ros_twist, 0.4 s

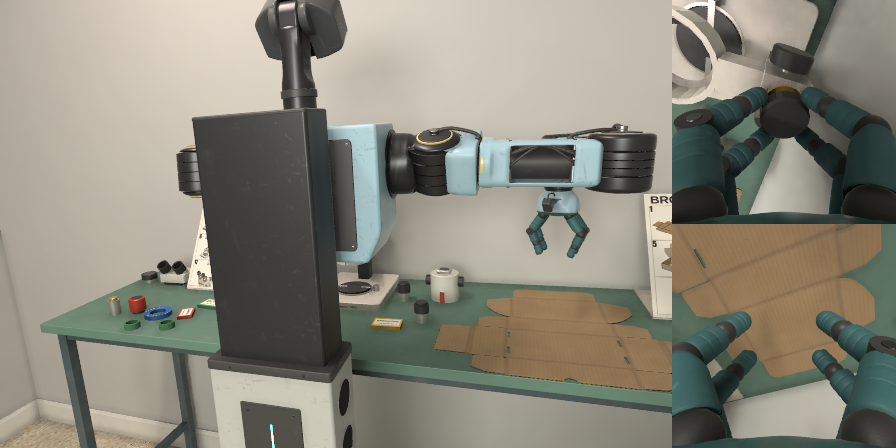R 379 -462 959, 0 0 -100, 34 94 0, 50, tips 19 -33 131, 19 33 131, -19 33 131, -19 -32 131. L 584 50 972, 8 0 -100, 96 28 7, 24, tips 19 20 131, 19 -20 131, -19 -16 130, -19 17 131. Base. Camera -751 -347 1262, 92 33 -20, 32 -94 -7

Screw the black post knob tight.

right_twist: {linear: {x: -0.001, y: 0.002, z: 0.001}, angular: {x: 0.00, y: 0.00, z: 0.00}}
right_gripper: {position: 0.050}
right_thumb: {thumb_x: 0.000, thumb_y: 0.000, thumb_z: 0.000}
right_index: {index_x: 0.000, index_y: 0.000, index_z: 0.000}
right_middle: {middle_x: 0.000, middle_y: 0.000, middle_z: 0.000}
right_ring: {ring_x: 0.000, ring_y: 0.000, ring_z: 0.000}
left_twist: {linear: {x: -0.003, y: 0.000, z: 0.001}, angular: {x: -0.15, y: -0.07, z: 1.45}}
left_gripper: {position: 0.036}
left_thumb: {thumb_x: 0.000, thumb_y: 0.009, thumb_z: 0.000}
left_index: {index_x: 0.000, index_y: -0.011, index_z: 0.000}
left_middle: {middle_x: 0.000, middle_y: -0.032, middle_z: 0.001}
left_ring: {ring_x: 0.000, ring_y: 0.029, ring_z: 0.001}
cmd_vel: {linear: {x: 0.000, y: 0.000}, angular: {z: 0.002}}
